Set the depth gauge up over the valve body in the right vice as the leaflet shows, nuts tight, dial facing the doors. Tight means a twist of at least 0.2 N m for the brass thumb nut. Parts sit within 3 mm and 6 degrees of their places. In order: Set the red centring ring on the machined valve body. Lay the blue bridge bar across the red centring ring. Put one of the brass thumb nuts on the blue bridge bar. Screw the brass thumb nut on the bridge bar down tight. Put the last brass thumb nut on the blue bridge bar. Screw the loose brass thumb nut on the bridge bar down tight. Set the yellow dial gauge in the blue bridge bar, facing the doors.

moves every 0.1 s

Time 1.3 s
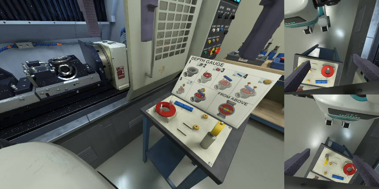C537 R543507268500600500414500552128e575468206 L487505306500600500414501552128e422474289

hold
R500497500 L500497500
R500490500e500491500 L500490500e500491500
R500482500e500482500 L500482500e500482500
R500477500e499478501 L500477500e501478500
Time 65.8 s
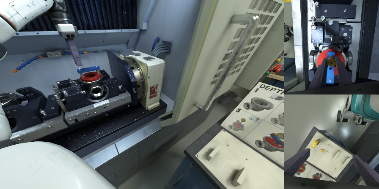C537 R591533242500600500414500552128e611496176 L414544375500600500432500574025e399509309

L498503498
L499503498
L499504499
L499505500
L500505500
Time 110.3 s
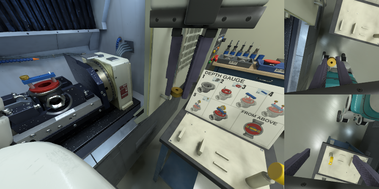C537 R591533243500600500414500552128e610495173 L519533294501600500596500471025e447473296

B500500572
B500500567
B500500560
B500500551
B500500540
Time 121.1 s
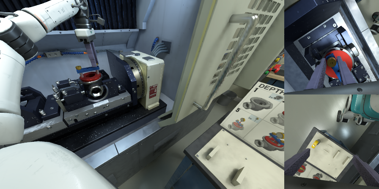C537 R592533242500600500414500552128e611496176 L431548385500600500527500404033e413508318

L500500500500442500500
L500500500500441500500
L500500500500441500500
L500500500501441500500e499496498
L500500500501441500500
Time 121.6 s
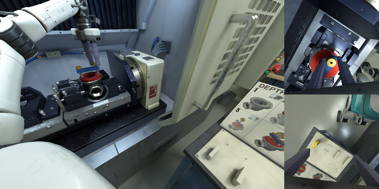C537 R592532242500600500414500552128e611496176 L431548385500600500598500482033e413508317

L500499500500441500500
L500500500500441499500
L501501500500442500500
L500500500500442500500
L500500500500441500500e501496498
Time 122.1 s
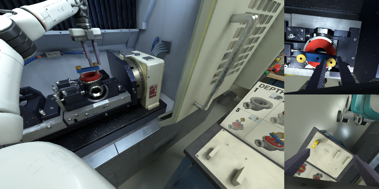C537 R592532242500600500414500552128e611496176 L431548385500600500560500580033e413507317

L500500500500441500500
L500499500500441500500
L500500500500441500500
L500500500500441500500
L500500500500441500500
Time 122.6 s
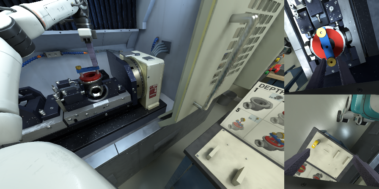C537 R592532242500600500414500552128e611496176 L431548385500600500453500588033e414506317

L500500500500445500500e500496497
L500500500500466500500
hold
hold
L500500500500500500500
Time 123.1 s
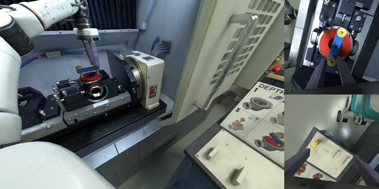C537 R592533242500600500414500552128e611496176 L431548385500600500415500553033e414505316

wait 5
L499500499
hold
hold
hold
L500500500500500500467
hold
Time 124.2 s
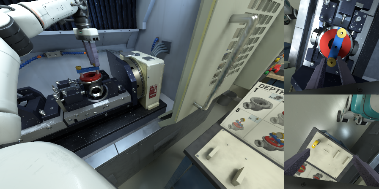C537 R592533242500600500414500552128e611496176 L431548385500600500415500553033e413505316

hold
hold
hold
hold
L500501500500504500500
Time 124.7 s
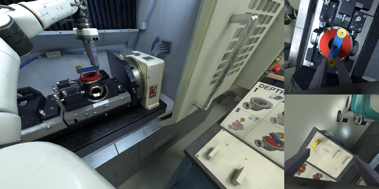C537 R592533242500600500414500552128e611496176 L431548385500600500416500553025e413505316

L500501500500525500500
L500501500500547500500
L500501500500557500500
L500501500500559500500
L500501500500559500500
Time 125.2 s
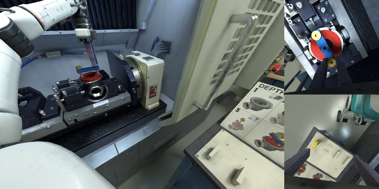C537 R592533242500600500414500552128e611496176 L431548385500600501492499600025e413506317

L500501500500559500500
L500501500500559500500
L500501500500559500500e501499500
L500501500500559500500
L500501500500559501500
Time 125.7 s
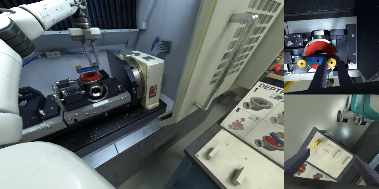C537 R592532242500600500414500552128e611496176 L431548385501600501586499551025e413507317

L500501500500559501500
L500501500500559500500
L500501499500559500500
L500501499500559501500
L500501500500559501500
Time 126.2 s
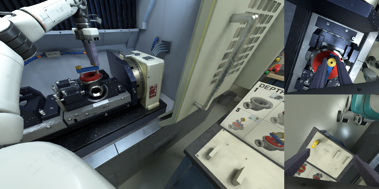C537 R592532242500600500414500552128e611496176 L431548385500600501583500445025e412508317

L500501500499559501500e502498500
L500501500499559501500
L500501500500559500500
L500501500500559500500
L499501500500559500500
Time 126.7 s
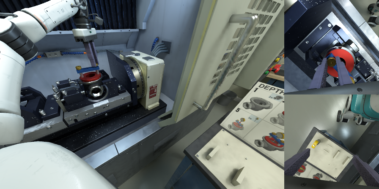C537 R592533242500600500414500552128e611496176 L431548385500600500486500401025e412509318

L499501500500559500500
L500501500500559501500
L500501500500559501500
L500501500500559500500e500499499
L500501500500559500500
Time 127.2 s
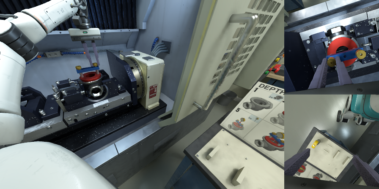C537 R592532242500600500414500552128e611496176 L431548385501600501405501469025e412509318

L500501500500555501500
L500501501500534500500
L500501501500512500500
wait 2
L500501500500499500510
L500501500500499500508
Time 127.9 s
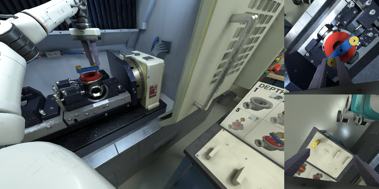C537 R592532242500600500414500552128e611496176 L431548385500600500401500511025e412510318

L500501501500500500500
hold
hold
L500500500
L500499499500496500500
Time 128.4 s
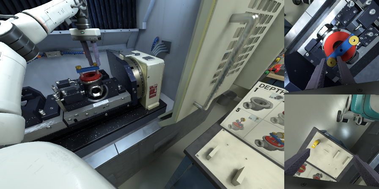C537 R592532242500600500414500552128e611496176 L431548385500600500400500510033e412510318

L500499500500475500500
L500500500500452500500
L501500500500443500500
L500500500500442500500e500496498
L500500500500441500500
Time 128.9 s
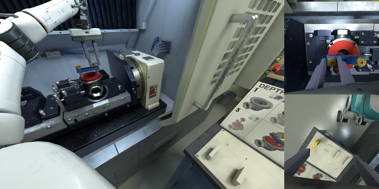C537 R592532242500600500414500552128e611496176 L431548385500600500424500435033e413509318

L500500500500441500500
L500501500500441499500
L500500500501441499500
L500500500500441500500
L500500500500441500500
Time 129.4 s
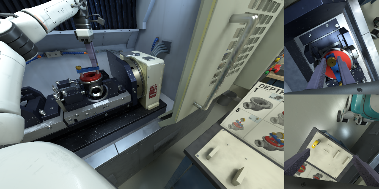C537 R592532242500600500414500552128e611496176 L431548385500600500536500407033e413509318

L500501500500441500500e499496497
L500500500500441500500
L500499500501441500500
L500500500501441500500
L500501500500441500500
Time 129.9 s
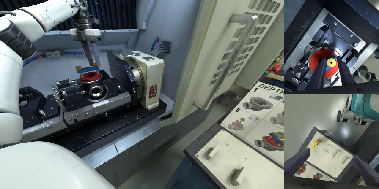C537 R592533242500600500414500552128e611496176 L431548385500600501600500492033e412508317

L500501500500441499500
L500500500500441500500
L500499500500441500500e501496498
L500500500500441500500
L500500500500442500500
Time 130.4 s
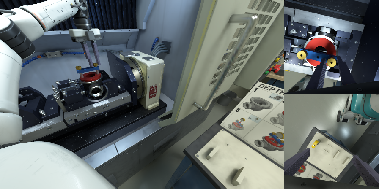C537 R592533242500600500414500552128e611496176 L431548385500600500559500580033e412507317

L500500500500442500500
L500500500500441500500
L500500500500441500500
L500500500500441500500e501496497
L500500500500441500500
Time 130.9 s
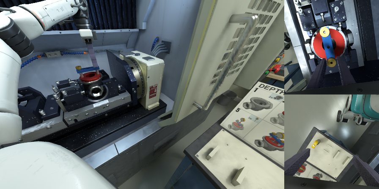C537 R592533242500600500414500552128e611496176 L431549385500600500454500589033e413506316

L500500500500445500500
L500500500500466500500
L500500500500488500500
hold
hold
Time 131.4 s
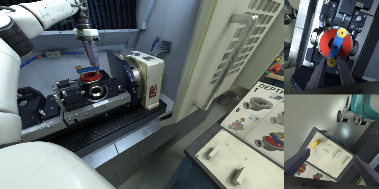C537 R592532242500600500414500552128e611496176 L431548385500600500415500553033e413505316

L500501500500501500467
hold
hold
hold
hold
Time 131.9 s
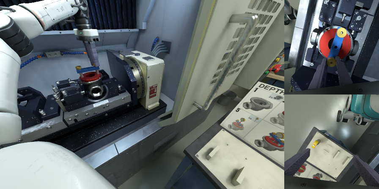C537 R592532242500600500414500552128e611496176 L431549385500600500415500553025e413505316

hold
L500500500500504500500
L500500500500524500500
L500500500500547500500
L500500500500557500500
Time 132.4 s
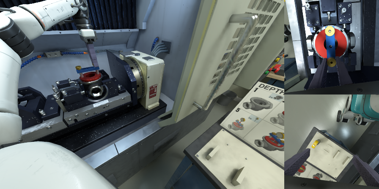C537 R592533242500600500414500552128e611496176 L431549385500600500440500580025e413506317

L499500500500559500500
L499500500500559500500e500499500
L500500500500559500500
L500500500500559500500
L500500500500559500500
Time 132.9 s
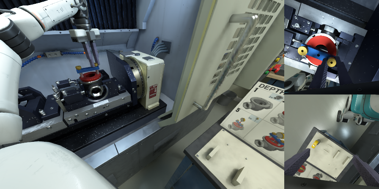C537 R592532242500600500414500552128e611496176 L431549385501600500556499583025e412507317

L500500500500559500500
L500500500500559500500
L500500500500559501500
L500500500500559501500
L500500500500559500500e500499500
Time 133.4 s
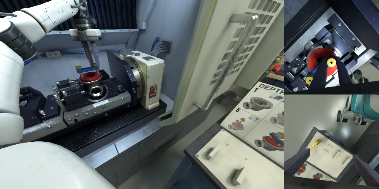C537 R592532242500600500414500552128e611496176 L431549385500600500599500486025e412509317

L500500500500559500500
L500500500500559500500
L500500500500559500500
L500500500500559501500
L500500500500559501500
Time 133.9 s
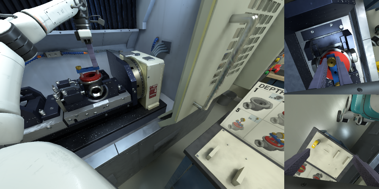C537 R592533242500600500414500552128e611496176 L431549385500600500530500405025e412509318

L501500500500559500500e501499500
L501500500500559500500
L501500500500559500500
L500500500500559500500
L500500500500559500500
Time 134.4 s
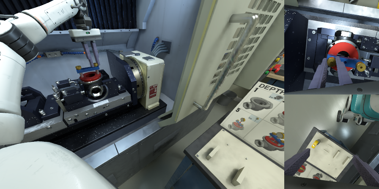C537 R592532242500600500414500552128e611496176 L431549385501600500427501431025e412510318

L500500500500559500500
L500500499500559501500
L500500499500555501500e499498499
L500500500500534500500
L500500500500512500500
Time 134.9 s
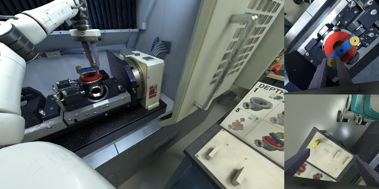C537 R592533242500600500414500552128e611496176 L431549385501600501401500510025e412510318

hold
hold
L500500500500500500510
L500500500500500500508
hold
hold
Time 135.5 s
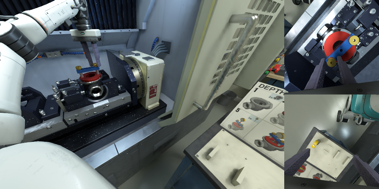C537 R592533242500600500414500552128e611496176 L431549385501600500401500511033e412510318

L500500500500496500500
L500500500500475500500
L500500500500453500500
L500500500500443500500
L500500500500441500500
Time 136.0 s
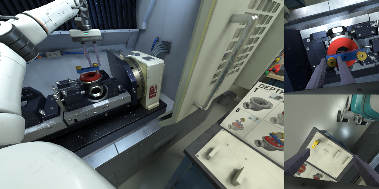C537 R592533242500600500414500552128e611496176 L431549385500600501411500454033e412510318

L500500500500441500500
L500500500500441499500e500496498
L500500500500441499500
L500500499500441500500
L500500500500441500500
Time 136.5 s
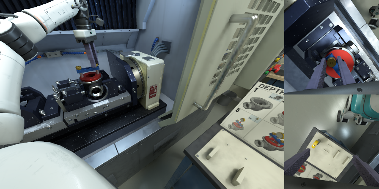C537 R592533242500600500414500552128e611496176 L431549385500600500514500401033e412509318

L500500500500441500500
L500500500500441500500
L500500500501442500500
L500500500501442500500e499495498
L500500500500441500500
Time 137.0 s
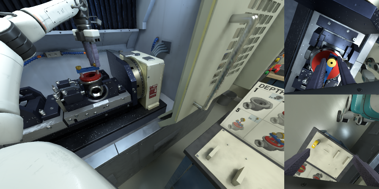C537 R592533242500600500414500552128e611496176 L431549385500600500595500469033e412508317

L500500500500441499500
L500501500500441500500
L500500500500441500500
L500500500500441500500
L500500500500441500500
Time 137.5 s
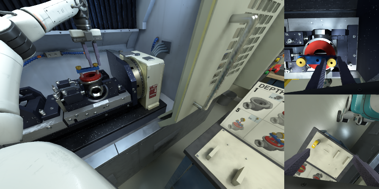C537 R592532242500600500414500552128e611496176 L431549385500600500576500564033e412508317

L500500500500441500500e500496498
L500500500500441500500
L500499500501441500500
L500500500500442500500
L500500500500442500500
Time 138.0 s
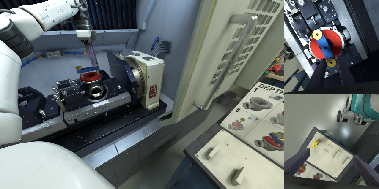C537 R592533242500600500414500552128e611496176 L431549385500600500465500594033e412507317

L500500500500441500500
L500500500500445500500e502496498
L500500500500466499500
L500499500500488499500
hold
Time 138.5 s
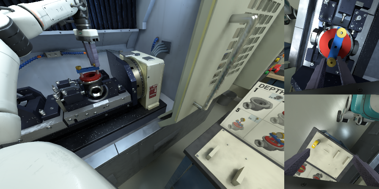C537 R592533242500600500414500552128e611496176 L431549385501600501416500554033e412505316

hold
L500501500500501500467
hold
L500500500
hold
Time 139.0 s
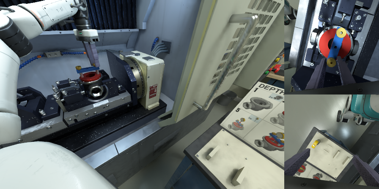C537 R592532242500600500414500552128e611496176 L431549385501600500416500554025e412506316

hold
hold
L500500500500504501500
L500500500500524501500
L500500500500547500500
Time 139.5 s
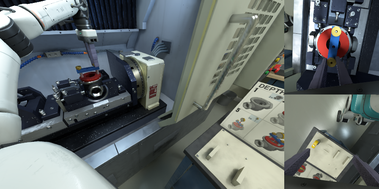C537 R592533242500600500414500552128e611496176 L431549385500600500433500574025e413506316

L500500500500557500500
L500500500500559500500
L500500500500559500500
L500500500500559500500
L500500500500559500500e500499499
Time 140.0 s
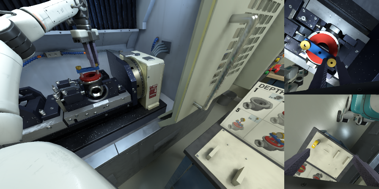C537 R592533242500600500414500552128e611496176 L431549385500600500526500596025e412508317

L500500500500559500500
L500500500500559500500
L500500500500559500500
L500500500500559500500
L500500500500559500500
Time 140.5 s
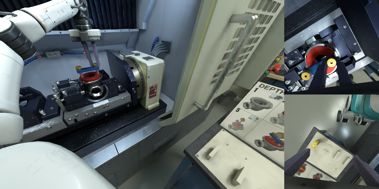C537 R592532242500600500414500552128e611496176 L431549385501600500598499518025e412508317

L500500500500559500500
L500500500500559500500
L500500500500559500500e500499499
L500500500501559500500
L500500500501559500500
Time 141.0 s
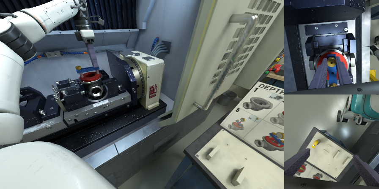C537 R592533242500600500414500552128e611496176 L431549385501600500550500413025e412509317

L500500500500559501500
L500500500500559501500
L500500500500559500500
L500500500500559500500
L500500500500559500500e500498499
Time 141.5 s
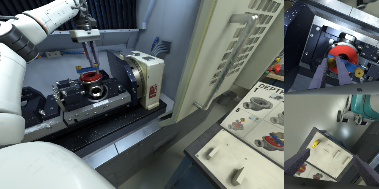C537 R592533242500600500414500552128e611496176 L431549385500600500444500417025e412510318

L500500500500559500500
L500500500500559500500
L500500500500559500500
L500500500500555500500
L500500500500534500500
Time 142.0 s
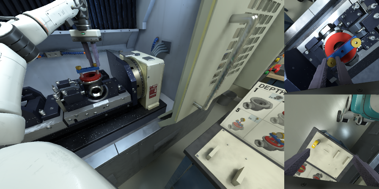C537 R592533242500600500414500552128e611496176 L431549385501600500400501501025e412510318

hold
hold
L500500500500500500500
L500500500500500500510
L500500500500500500508
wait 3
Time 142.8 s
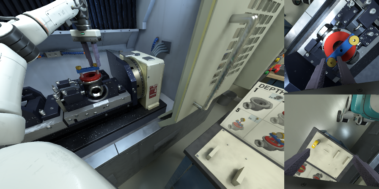C537 R592533242500600500414500552128e611496176 L431549385501600500401501511033e412511318

hold
L500500500500496500500
L500500500500477500500
L500500500500456500500
L500500500500446500500e499498497
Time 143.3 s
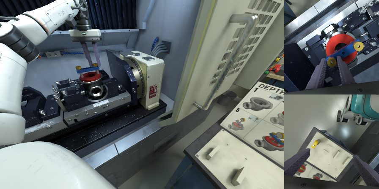C537 R592533242500600500414500552128e611496176 L431549385500600500403500477033e412511318

L500500500500444500500
L500499500500444500500
L500500500500444500500
L500500500500444500500
L500500500500444500500e500498498
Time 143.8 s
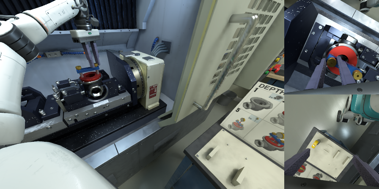C537 R592532242500600500414500552128e611496176 L431549385500600500463500407033e412510318

L500500500501444500500
L500500500501444499500
L500500500500444499500
L500500500500444499500e501496499
L501500500500444500500
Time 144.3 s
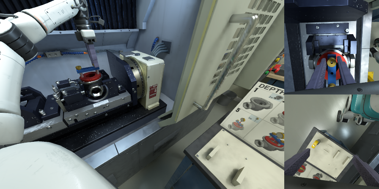C537 R592532242500600500414500552128e611496176 L431549385501600500571500430033e412509317

L500499500500444500500
L499500500500444500500
L500500500500448500500
L500500500500468500500
L500500500500489500500
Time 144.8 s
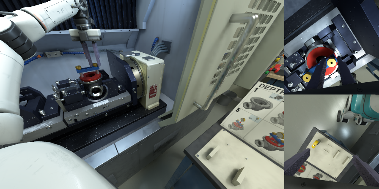C537 R592532242500600500414500552128e611496176 L431549385500600500599500513033e412508317

hold
hold
L500500500500501500467
hold
L500500500500500500500
hold
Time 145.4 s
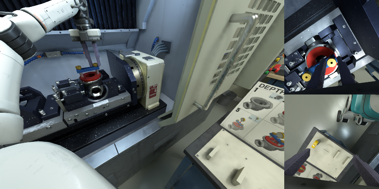C537 R592532242500600500414500552128e611496176 L431549385500600500599500515027e412508317

hold
hold
L500500500500504500500
L500500500500524500500
L500500500500546500500
